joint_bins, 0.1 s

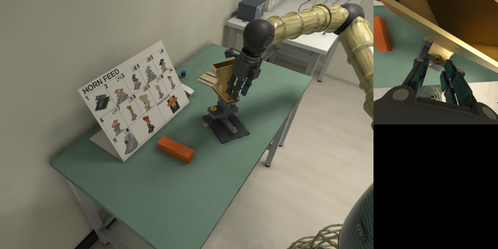R joints 155 76 44 128 -79 -96 91, 537 -425 205, 12 -12 -98, -70 -71 0, 34. Torso joints 459. Base. Camera 597 354 781, 11 -70 -70, -99 -17 1

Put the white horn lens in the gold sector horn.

133 124 131 123 135 123 126 78 129 128 128 128
